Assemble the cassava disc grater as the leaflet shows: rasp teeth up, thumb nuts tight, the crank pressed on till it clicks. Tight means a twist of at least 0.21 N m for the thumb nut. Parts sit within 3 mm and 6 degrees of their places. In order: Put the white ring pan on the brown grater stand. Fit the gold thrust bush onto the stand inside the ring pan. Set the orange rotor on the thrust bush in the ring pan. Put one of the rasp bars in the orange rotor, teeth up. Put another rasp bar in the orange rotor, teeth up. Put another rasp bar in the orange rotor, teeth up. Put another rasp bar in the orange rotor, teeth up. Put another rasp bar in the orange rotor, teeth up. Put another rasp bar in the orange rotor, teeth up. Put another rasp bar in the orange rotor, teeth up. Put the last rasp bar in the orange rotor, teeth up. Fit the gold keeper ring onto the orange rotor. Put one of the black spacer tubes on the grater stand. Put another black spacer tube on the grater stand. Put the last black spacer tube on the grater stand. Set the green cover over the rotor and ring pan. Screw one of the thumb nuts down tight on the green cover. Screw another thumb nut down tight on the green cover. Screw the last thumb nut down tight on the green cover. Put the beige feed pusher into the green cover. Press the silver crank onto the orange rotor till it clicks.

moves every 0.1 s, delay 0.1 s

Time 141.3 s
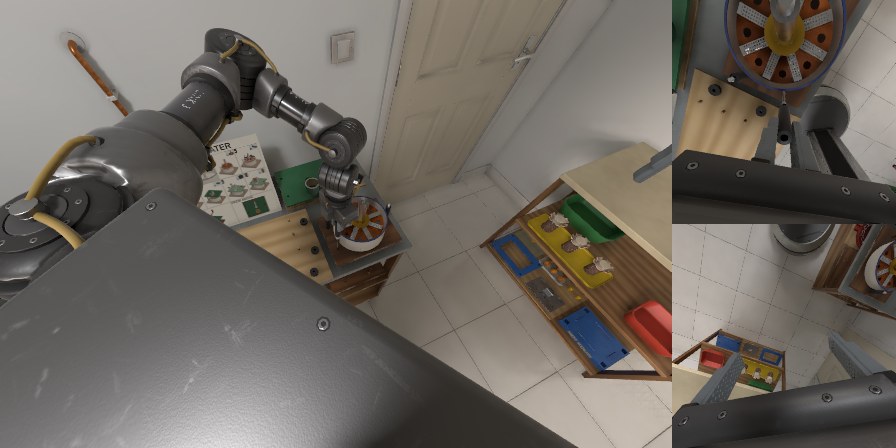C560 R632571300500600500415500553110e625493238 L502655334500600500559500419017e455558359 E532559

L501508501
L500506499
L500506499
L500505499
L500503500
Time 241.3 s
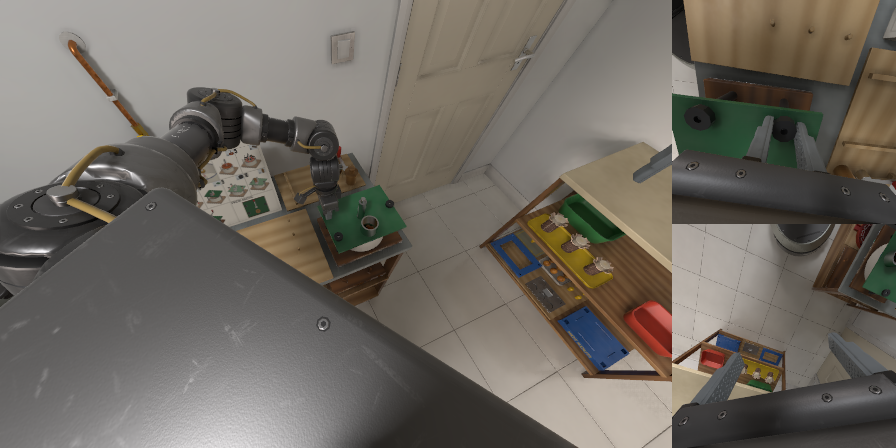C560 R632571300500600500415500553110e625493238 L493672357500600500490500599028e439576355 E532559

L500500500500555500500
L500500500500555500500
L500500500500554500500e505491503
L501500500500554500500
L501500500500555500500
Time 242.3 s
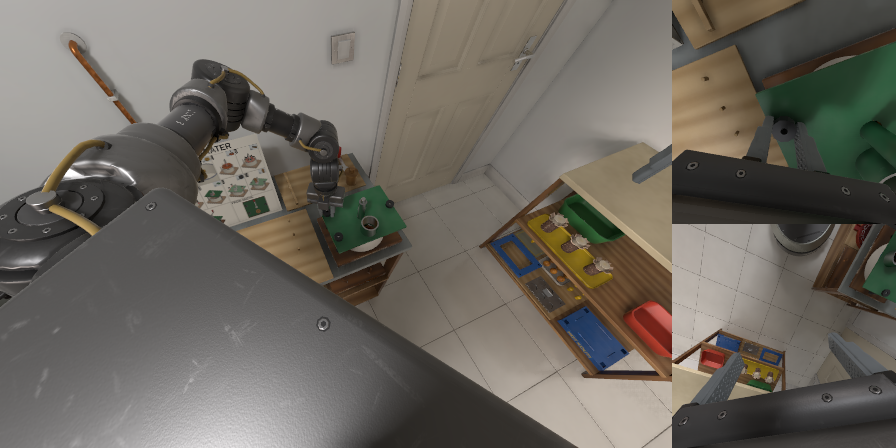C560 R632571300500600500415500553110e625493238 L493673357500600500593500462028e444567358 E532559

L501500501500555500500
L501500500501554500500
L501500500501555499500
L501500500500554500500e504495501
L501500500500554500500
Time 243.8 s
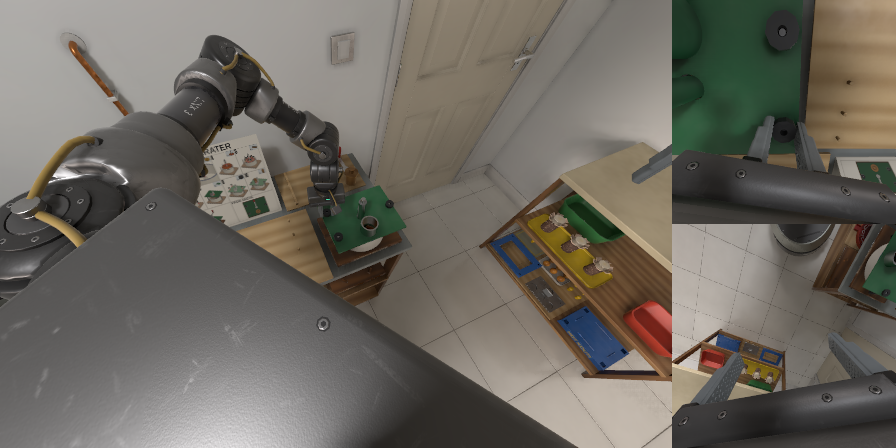C560 R632571300500600500415500553110e625493238 L493673357500600500401500485027e450560359 E532559

L500500500500500500500
hold
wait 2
L500500500500500500500
hold
hold
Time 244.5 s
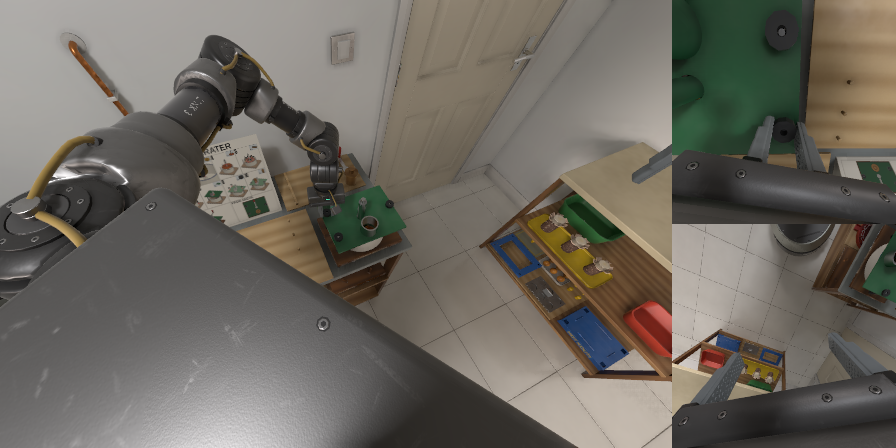C560 R632571300500600500415500553110e625493238 L493673357500600500401500485027e449560359 E532559

hold
hold
L500500500500500500515
L500500500500500500512
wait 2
L500500500500489500500
L500500500500466500500
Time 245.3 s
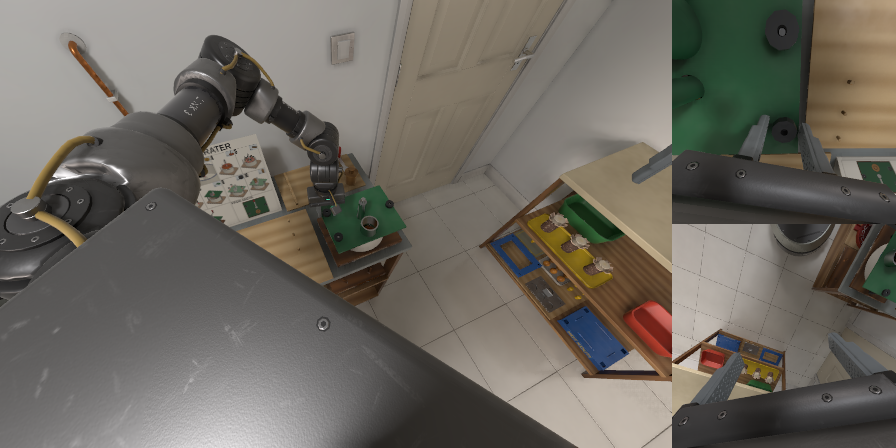C560 R632571300500600500415500553110e625493238 L493673357500600500402500479039e449560359 E532559

L500500501500449500500
L500500501500443500500
L500500500500442500500
L500500500500443500500
L500500500500442500500
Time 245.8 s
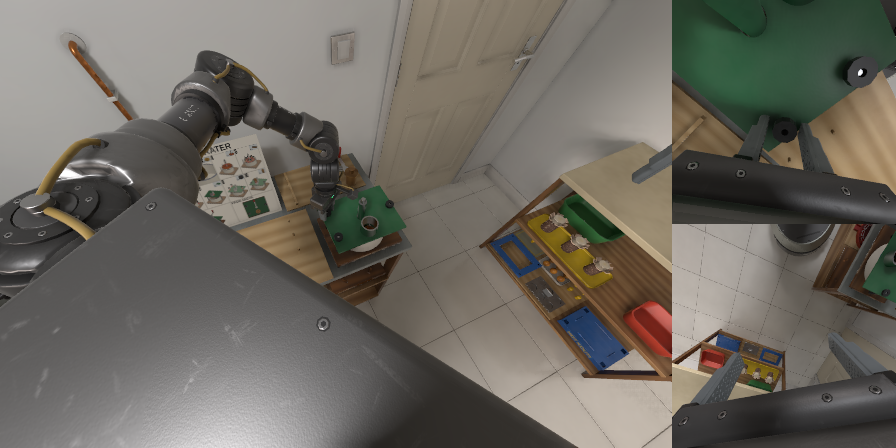C560 R632571300500600500415500553110e625493238 L493673357500600500468500405039e444566358 E532559

L500500500500442500500e495508498
L500500499500442500500
L500500499500443500500
L500501500500443500500
L500500500501442500500
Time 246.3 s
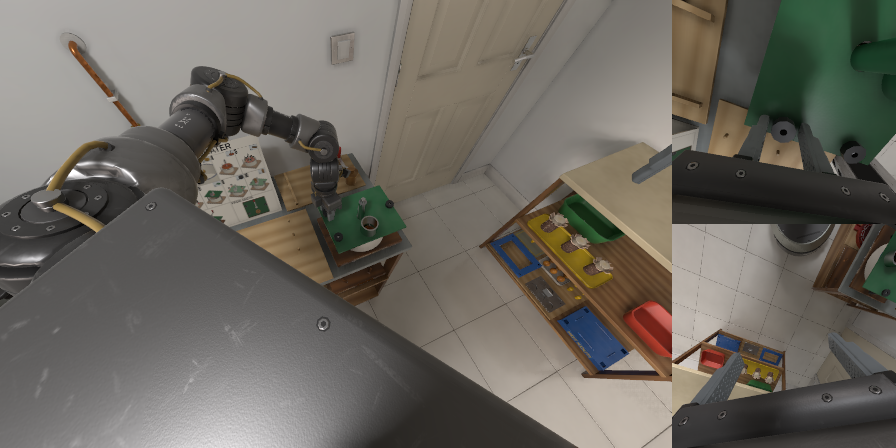C560 R632571300500600500415500553110e625493238 L493673357500600500569499428039e441572356 E532559

L500500500500443500500
L500500500500443500500e498507498
L500500500500442501500
L500500499500442500500
L500500499500442500500
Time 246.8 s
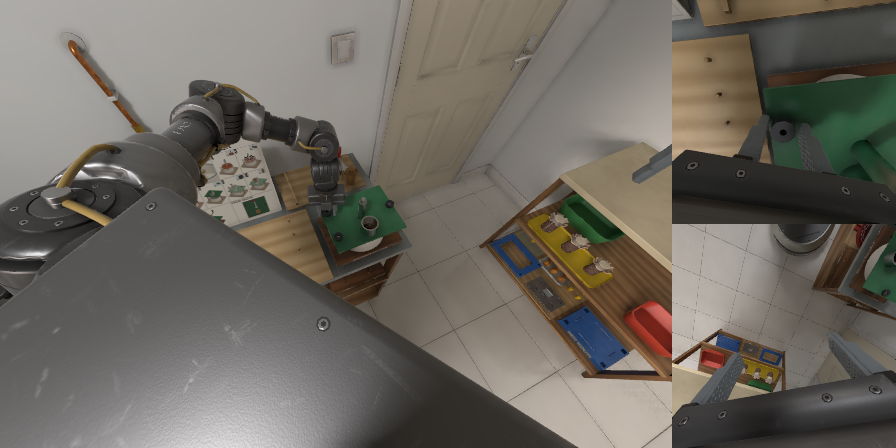C560 R632571300500600500415500553110e625493238 L493673357500600500596500528039e439576355 E532559

L500500500500442500500
L500500500500443500500
L500500500500442500500e498506497
L500500500500442500500e500499500
L500499500500443500500
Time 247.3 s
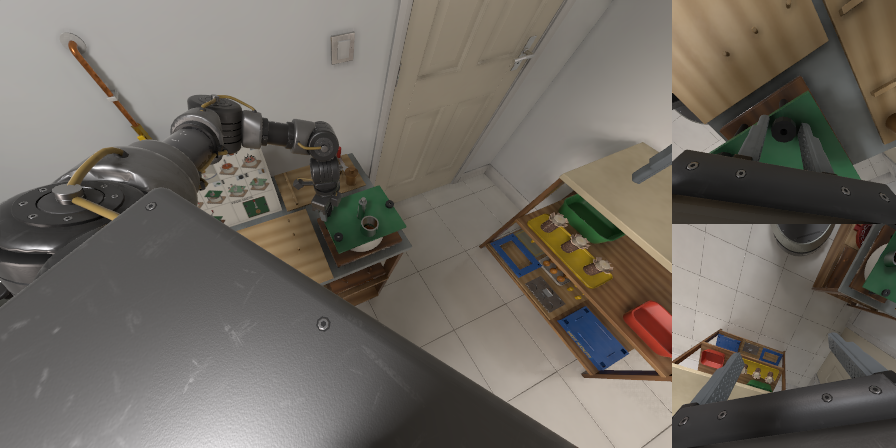C560 R632571300500600500415500553110e625493238 L493673357500600500520500598039e438580353 E532559

L500500500500442500500e500503499
L500500500500442500500e501497501
L500500500500443500500
L500500500500443500500e500500500
L500500499499453500479e501496502
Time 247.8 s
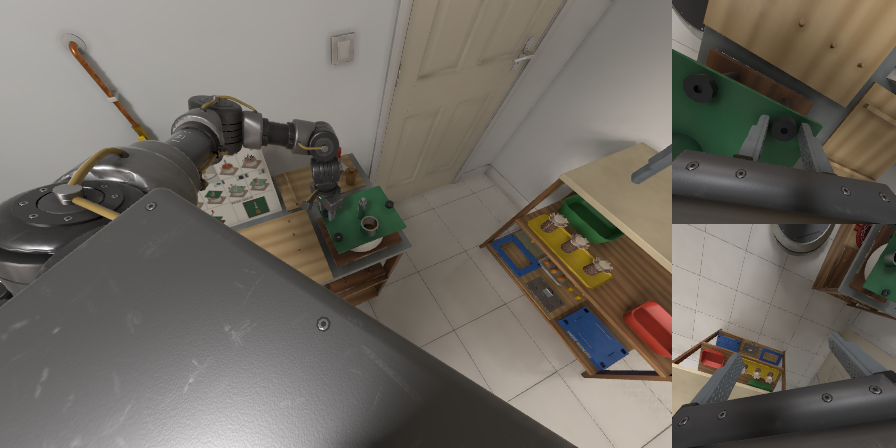C560 R632571300500600500415500553110e625493238 L493673357500600500423500563039e438581353 E532559

L500499499500476500500
hold
L500500500
hold
hold
L500500500500511499500
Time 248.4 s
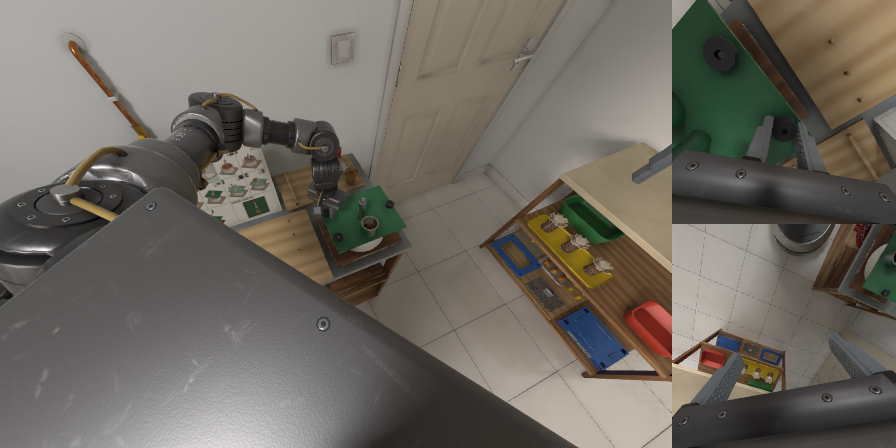C560 R632571300500600500415500553110e625493238 L493673357500600500411499546029e438580354 E532559

L500500499500533499500
L500500499500551500500
L500500500499557500500
L500500500499557500500e505489504
L500500500500558500500
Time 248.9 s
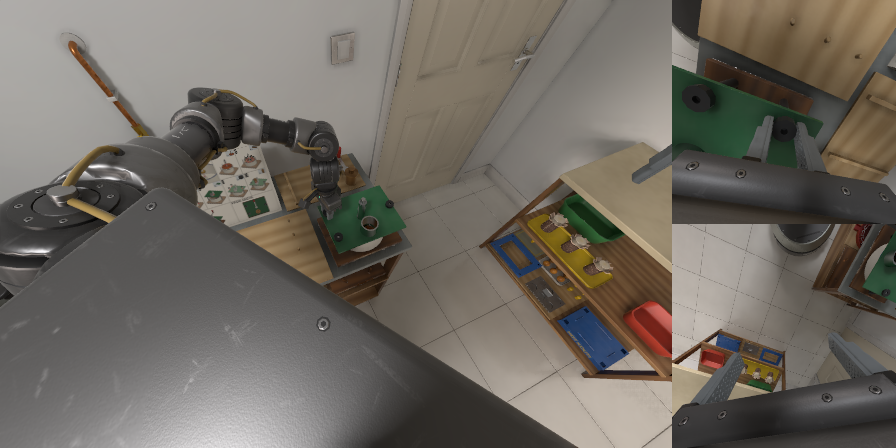C560 R632571300500600500415500553110e625493238 L493673357500600500467500594029e439576355 E532559

L500500500500558500500
L500500500500558500500
L500500500500558500500e506489504
L500500501500557500500
L500500501500557500500
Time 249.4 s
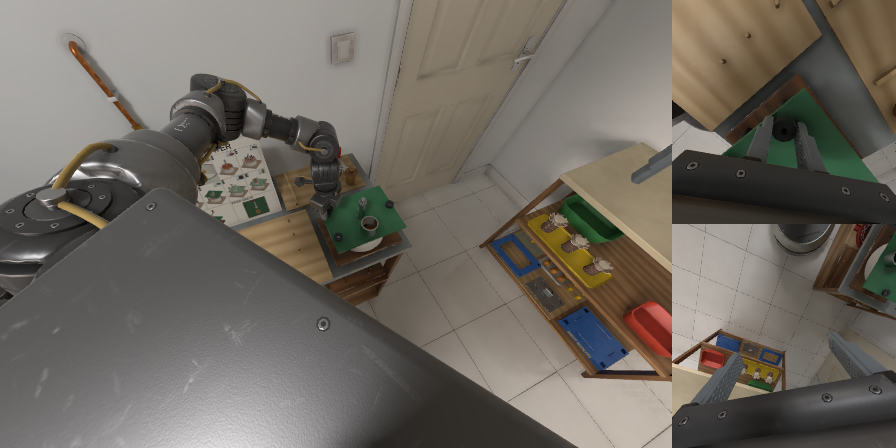C560 R632571300500600500415500553110e625493238 L493673357500600500568500573028e442571357 E532559

L500501501500558500500
L501501501500558500500e507489503
L501501501500558500500
L501501501500558500500
L501501501500557500500e507489502
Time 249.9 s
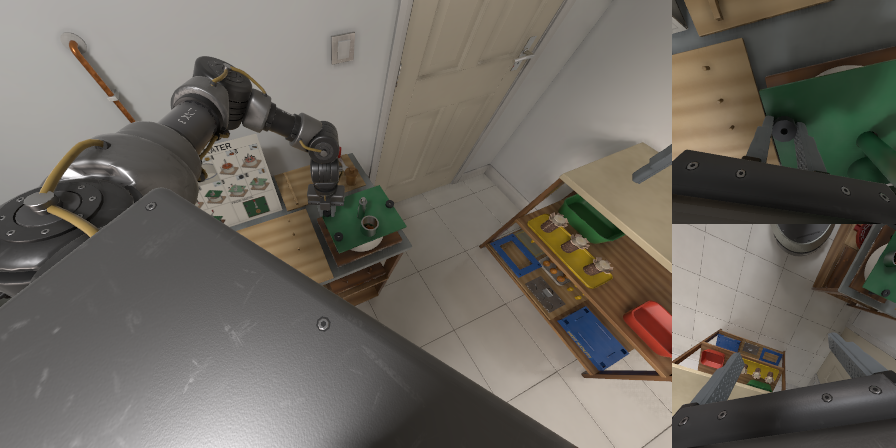C560 R632571300500600500415500553110e625493238 L493673357500600500596500473028e445566358 E532559

L501501501500557500500
L501501501500557499500
L501501501500557499500e503496501
L501501501500557500500e500501500
L502501500500558500500e500501500
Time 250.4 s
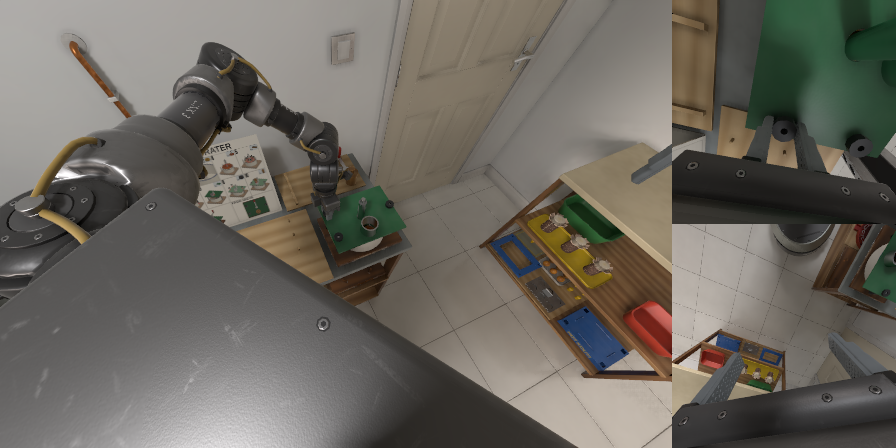C560 R632571300500600500415500553110e625493238 L493673357500600500521500402028e448562359 E532559

L502501500500557499500e497504499
L502501500500557499500
L502501500500557500500
L501500500500558500500
L501500500500558500500
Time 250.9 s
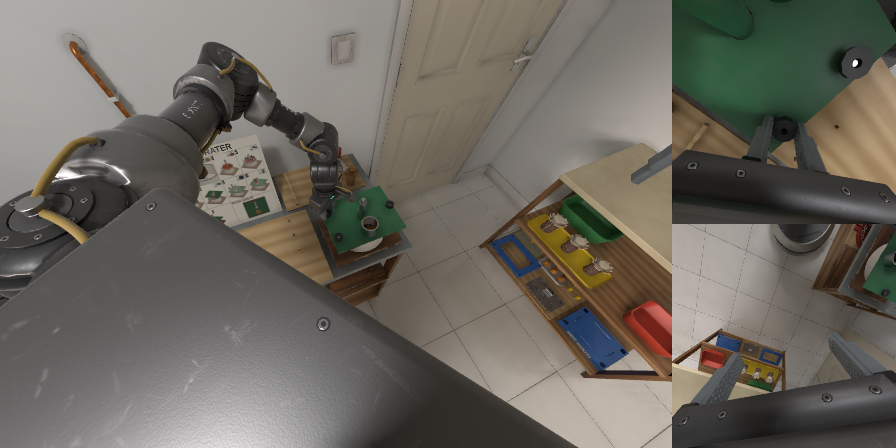C560 R632571300500600500415500553110e626494238 L493674358500600500424500435028e450561359 E532559

L501500499500547500500
L501500499500524500500
L501500499500507500500
hold
hold
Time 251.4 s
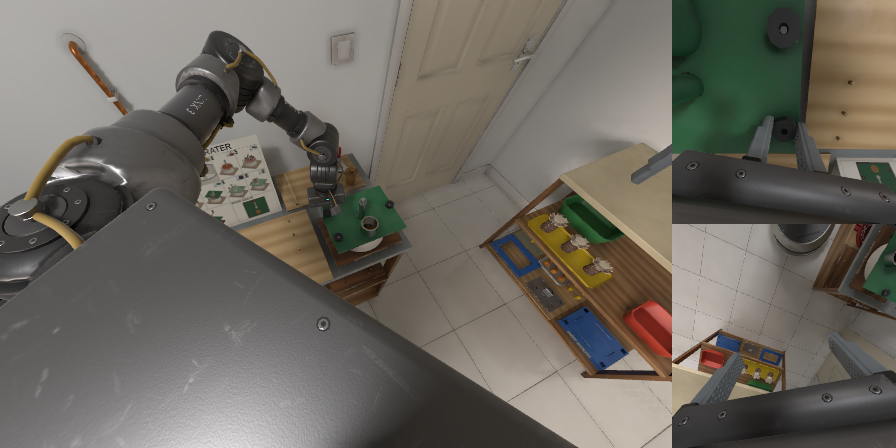C560 R632571300500600500415500553110e625493238 L493674357500600500401500484028e451558359 E532559

L501500499500499500514
L501500499500499500511
hold
hold
hold
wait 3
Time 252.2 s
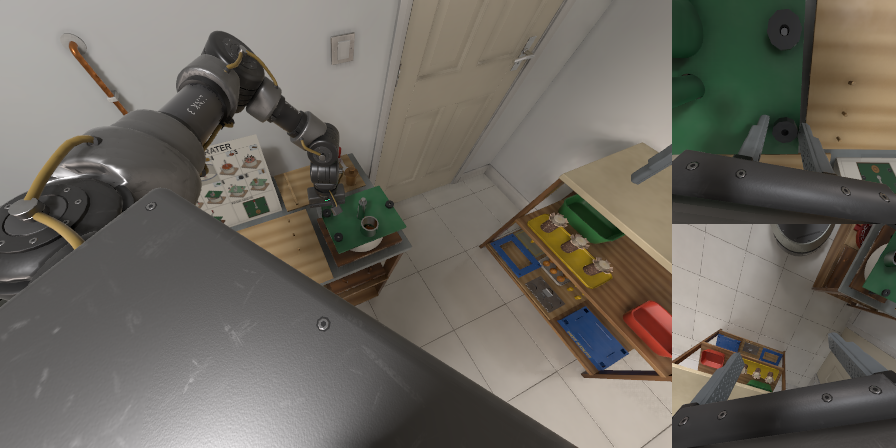C560 R632571300500600500415500553110e625493238 L493674357500600500401500484039e451559359 E532559

L499500500500489500500
L499500500500466500500
L500500500500449500500
L500500500500444500500
L500500500500442500500
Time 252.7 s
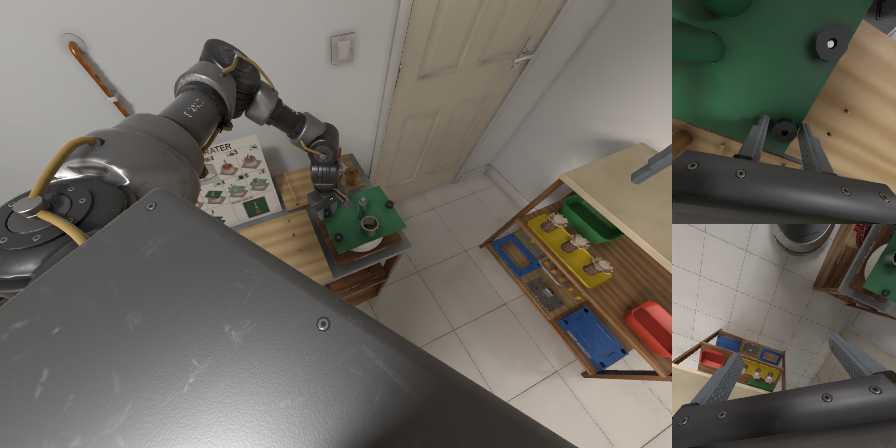C560 R632571300500600500415500553110e625493238 L493674357500600500432500427039e448563359 E532559

L500500501500442500500
L500500500500443500500e492510498
L499500500500442500500
L500500500500443500500
L500500500500442500500e495508498
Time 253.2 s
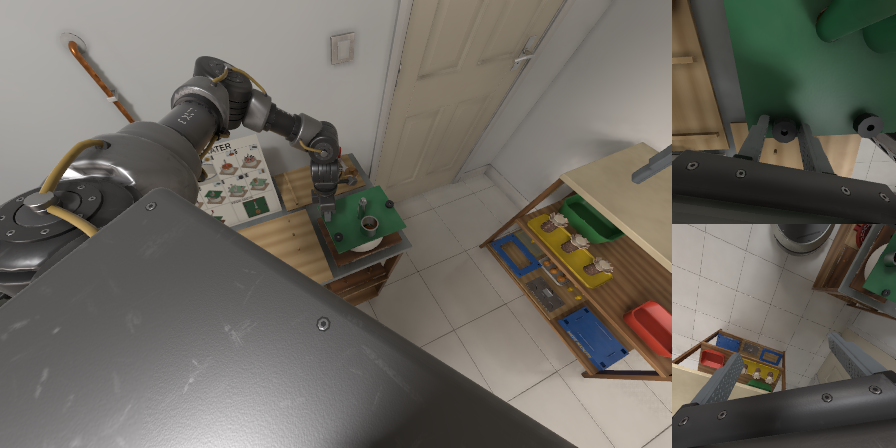C560 R632571300500600500415500553110e625493238 L493673357500600500533500406039e443568357 E532559

L500500499500442500500
L500500499500443500500
L500500500500442500500
L500500500500442500500
L500500500500442500500e497509497
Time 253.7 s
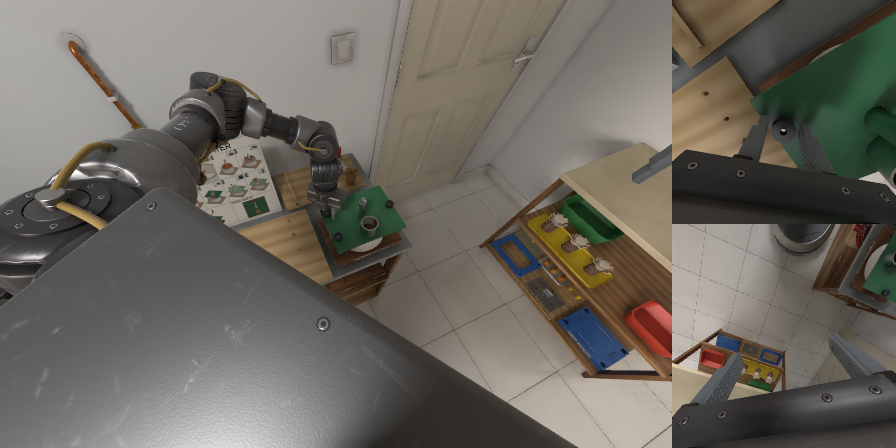C560 R632571300500600500415500553110e625493238 L493673357500600500599500486039e440574356 E532559

L500500500500443501500
L500500500500443501500
L501500500500442500500
L500500500500442500500e497508497
L500500499500442500500
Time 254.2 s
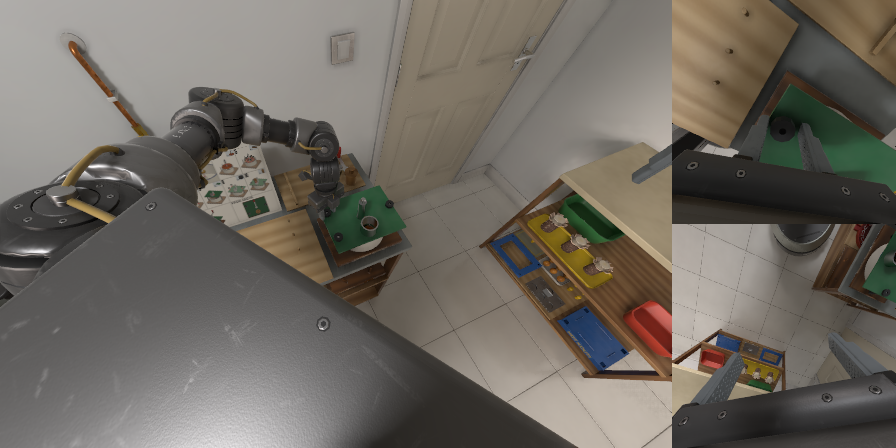C560 R632571300500600500415500553110e625493238 L493673357500600500558500581039e438579354 E532559

L500500500500443500500
L499500500500443500500e498507497
L500500500500442500500e500500500
L500500499500443500500
L500500499500442500500e501498501
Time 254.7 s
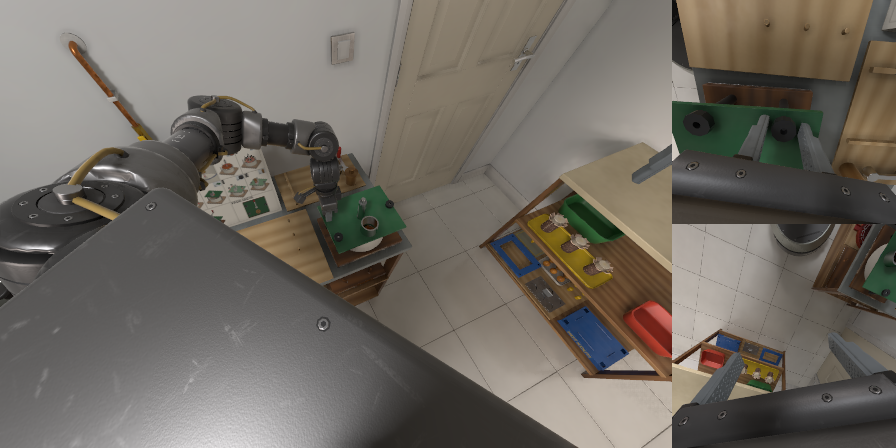C560 R632571300500600500415500553110e625493238 L493673357500600500456500590039e437581353 E532559

L499500500500442500500e503496502
L500500500500453500479
L500500500499476500500
hold
hold
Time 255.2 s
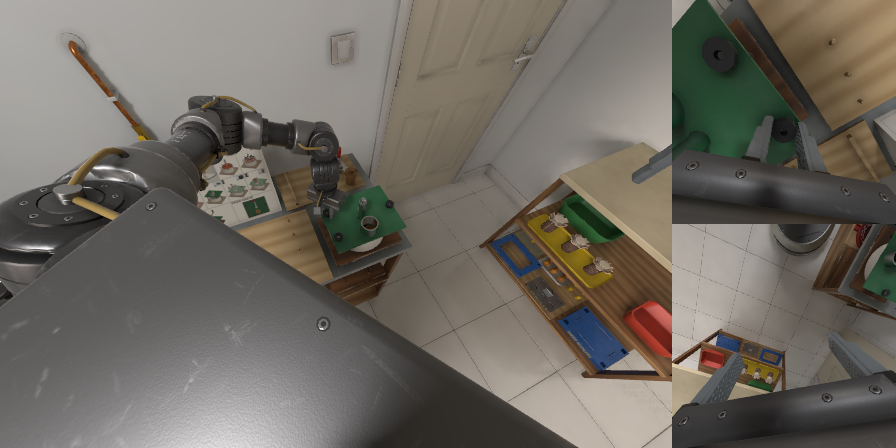C560 R632571300500600500415500553110e625493238 L493673357500600500410500544029e438581353 E532559

L501500500500511500500
L501500500500534500500
L501500500500551499500
L501500500500558499500
L501500500500558500500e503489504
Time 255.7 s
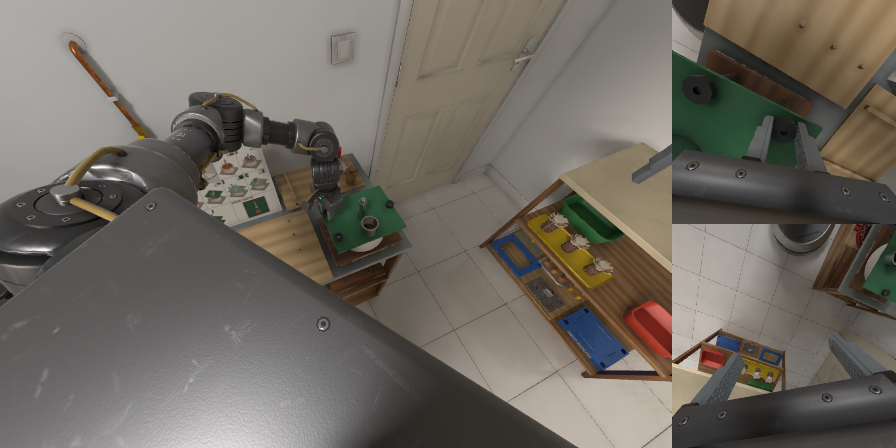C560 R632571300500600500415500553110e625493238 L493674357500600500457500590029e439579354 E532559

L500500500500557500500
L501500500500557500500
L501500500500558500500
L501500500500558500500e505489504
L501500500500558500500
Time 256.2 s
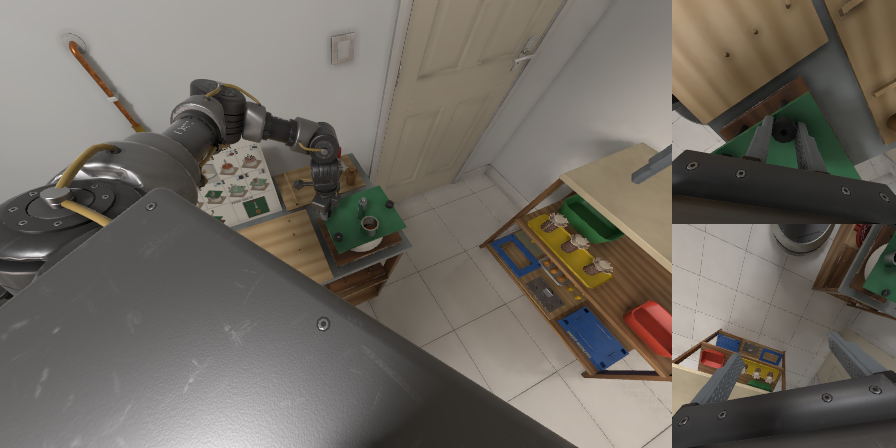C560 R632571300500600500415500553110e625493238 L493674357500600500560500580029e441574356 E532559

L501500500500558500500
L501500500500558500500
L501500500500557500500e506489503
L501500500500558500500
L501500500500558500500
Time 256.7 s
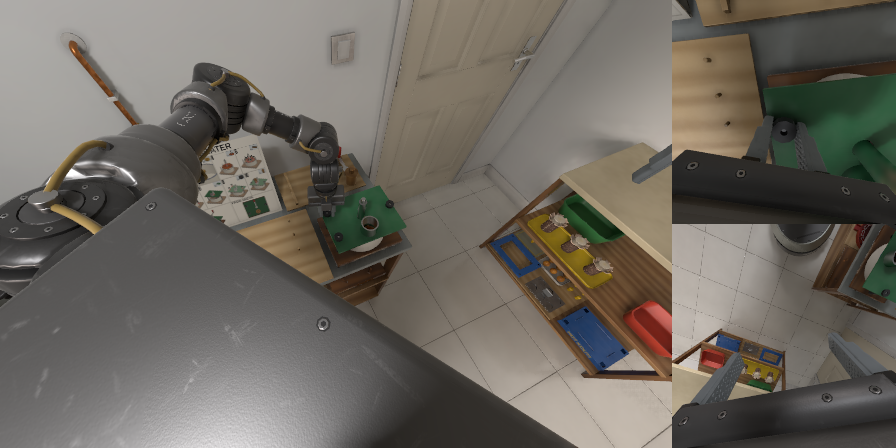C560 R632571300500600500415500553110e625493238 L493674357500600500599500483029e444568358 E532559

L501500500500557500500e508488503
L501500500500557500500
L501500500500558500500
L501500500500558500500e505495501
L501500500500557500500
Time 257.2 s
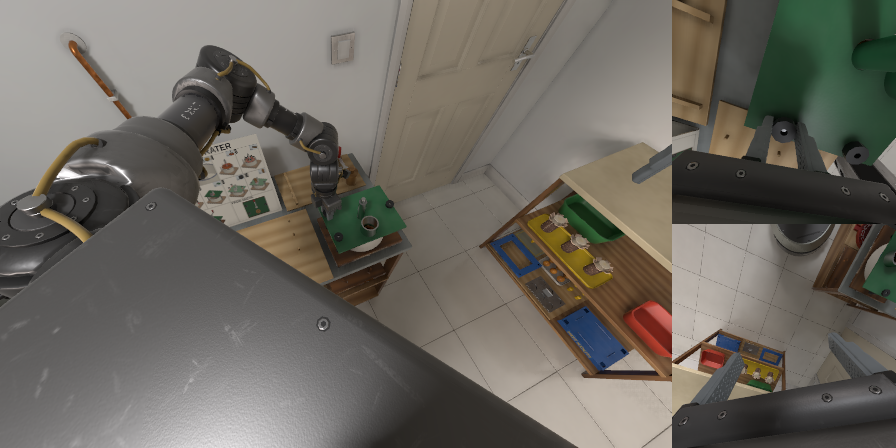C560 R632571300500600500415500553110e625493238 L493674357500600500532500405029e447563359 E532559

L501500500500558500500e500500500
L501500500500558500500
L501500500500557500500e499501500
L501500500500558500500
L501500500500558500500
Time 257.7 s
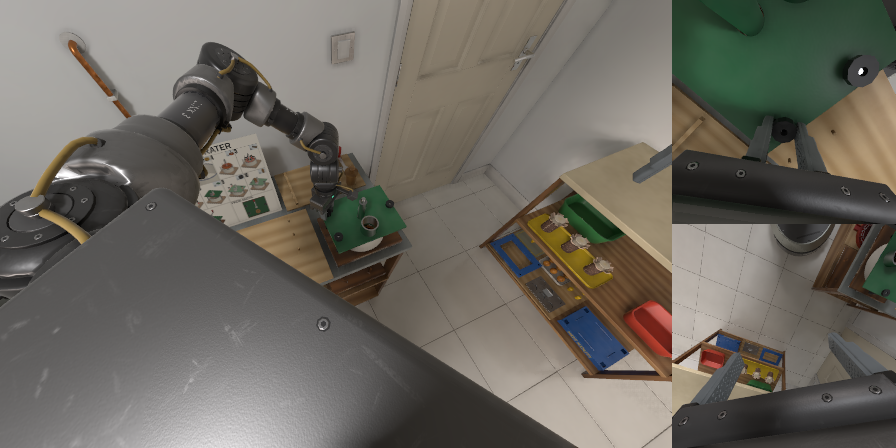C560 R632571300500600500415500553110e625493238 L493673357500600500431500428029e448562359 E532559

L501500500500558500500
L501500500500547500500
L501500500500523500500
L501500500500506500500
hold
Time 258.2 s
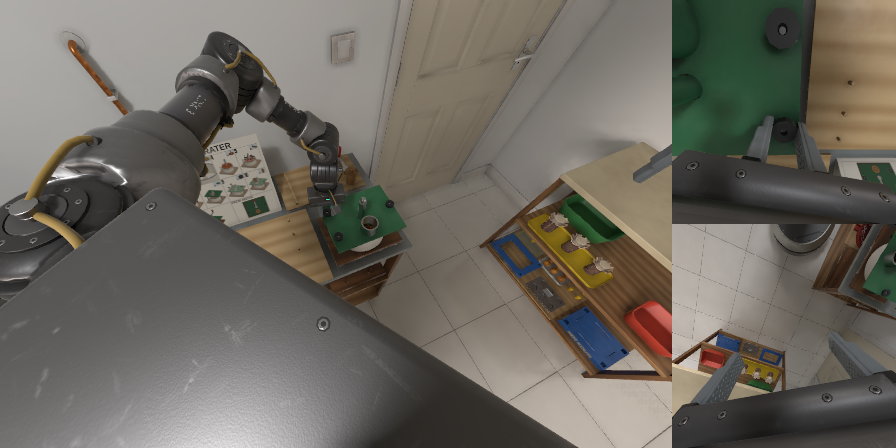C560 R632571300500600500415500553110e625493238 L493673357500600500401500485029e451559359 E532559

hold
L501500500500500500514
L501500500500500500510
L500500500500499500500
hold
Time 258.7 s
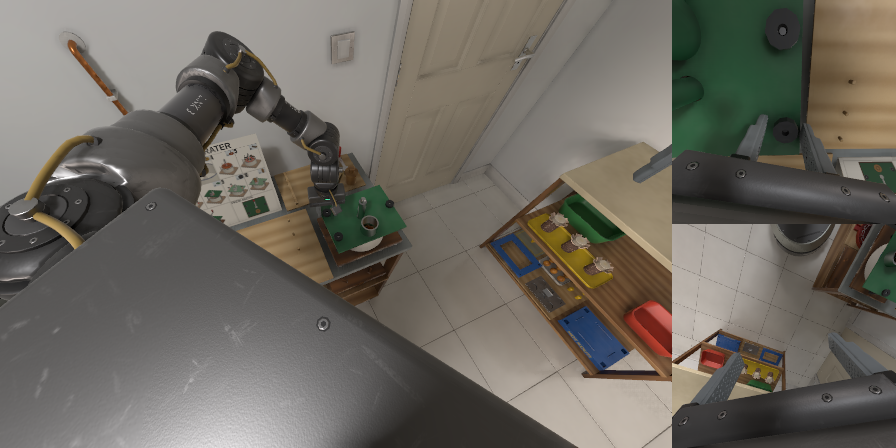C560 R632571300500600500415500553110e625493238 L493673357500600500401500485039e451559359 E532559

L499500500500489500500
L499500500500466500500
L499500500500449500500
L500500500500443500500
L500500500500442500500
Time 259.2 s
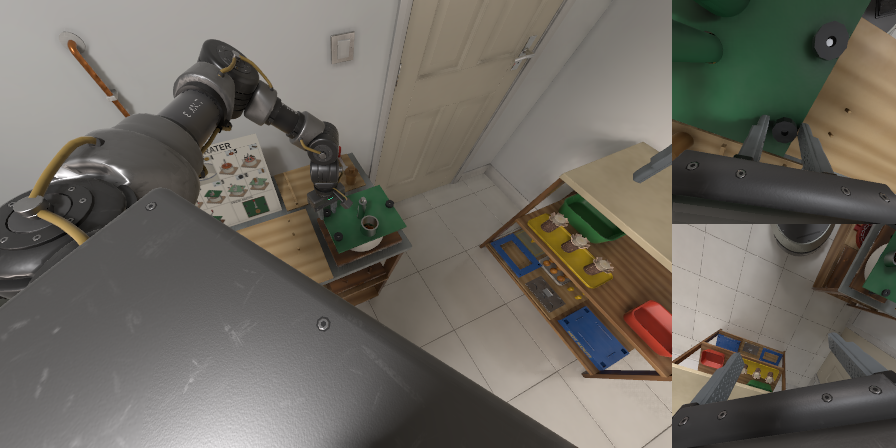C560 R632571300500600500415500553110e625493238 L493673357500600500431500428039e447563359 E532559

L500500500500442500500
L500500500500442500500
L500500500500442500500
L500500500500443500500
L500500500500442500500e497506498
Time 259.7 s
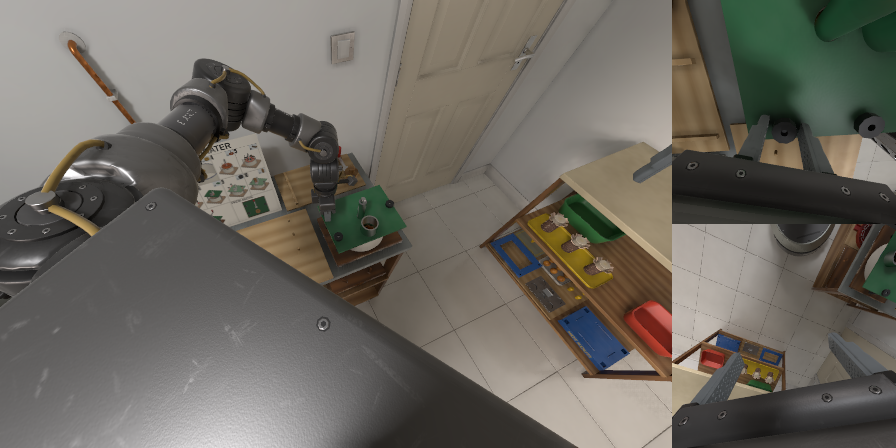C560 R632571300500600500415500553110e625493238 L493673357500600500532500405039e443569357 E532559

L500500500500443500500
L500499500500443500500
L499500499500442501500
L500500500500442501500
L500500500500443500500
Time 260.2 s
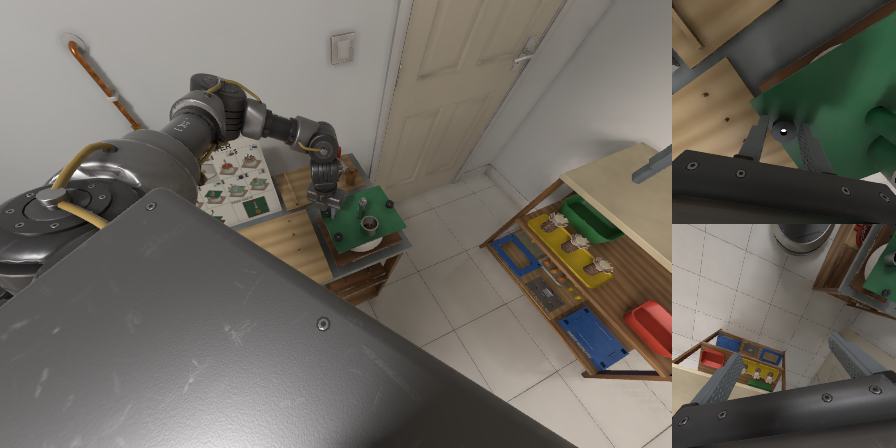C560 R632571300500600500415500553110e625493238 L493674357500600500599500485039e440574356 E532559

L500500500500443500500
L500500499500443500500
L500500499500443500500e498508497
L500500500500443500500
L500500500500443500500
